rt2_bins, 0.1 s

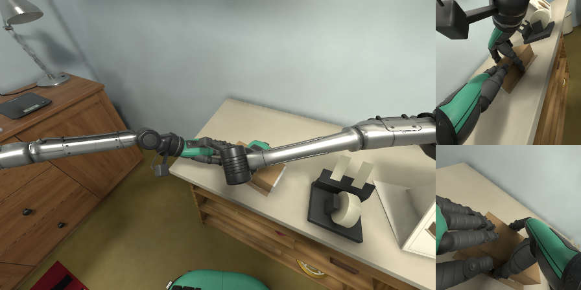R 479 -76 34, 18 -12 -98, 82 -54 21, 94, tips 13 -9 123, 24 102 125, 6 99 127, -11 43 56, -22 42 51. L 463 56 16, 0 -27 -96, -38 89 -25, 29, tips 56 -104 74, 27 -143 97, 4 -151 103, -18 -143 99, -39 -121 88. Base. Camera 173 7 455, 67 6 -74, 8 -100 -1

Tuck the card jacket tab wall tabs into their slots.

0 128 128 128 128 128 128 43 128 128 128 128 127 128 129 127 128 128 128 128 128 128 128 128 128 128 128 128 128 185 128 128 128 128 128 128 128 128 128 128 128 128 128 128 128 128 128 128
